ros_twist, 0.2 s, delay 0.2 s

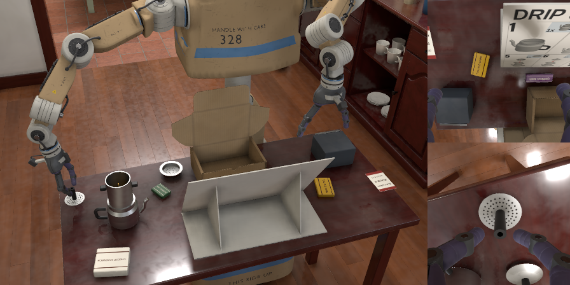R 248 -654 58, 7 20 -98, -95 31 0, 32, tips 0 -25 146, 0 24 147. L 480 97 299, 0 0 -100, 0 -100 0, 126, tips 0 75 146, 0 -74 147. Base. Camera 1451 -526 1091, -76 23 -61, 28 96 0

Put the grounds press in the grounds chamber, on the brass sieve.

right_twist: {linear: {x: 0.001, y: 0.003, z: -0.007}, angular: {x: 0.00, y: 0.00, z: 0.00}}
right_gripper: {position: 0.032}
right_thumb: {thumb_x: 0.000, thumb_y: 0.000, thumb_z: 0.000}
right_index: {index_x: 0.000, index_y: 0.000, index_z: 0.000}
left_twist: {linear: {x: 0.000, y: 0.000, z: 0.000}, angular: {x: 0.00, y: 0.00, z: 0.00}}
left_gripper: {position: 0.126}
left_thumb: {thumb_x: 0.000, thumb_y: 0.000, thumb_z: 0.000}
left_index: {index_x: 0.000, index_y: 0.000, index_z: 0.000}
cmd_vel: {linear: {x: 0.000, y: 0.000}, angular: {z: 0.00}}
